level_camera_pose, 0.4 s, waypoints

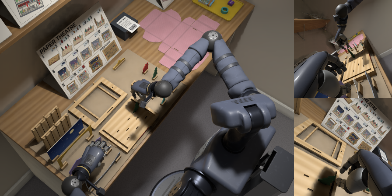R 37 1248 750, -6 100 4, -75 -7 66, 4, tips 15 33 124, 15 61 126, 6 43 74, -10 42 65, -22 40 58. L -98 1247 474, 24 84 48, -36 54 -76, 31, tips 15 -24 124, 21 -70 126, 4 -70 126, -12 -71 122, -27 -72 109. Base. Camera 2194, 6 85 52, 100 -7 0
R509812438494600504425493566004t500500500i500500500m500500500r500500500l500500500 L475812369524584548464554424031t500500500i500500500m500500500r500500500l500500500 B500500500

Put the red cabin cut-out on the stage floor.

R517815477498600501421498562005t500499500i500501500r500499501l501499501 L476812369524584548464554424031
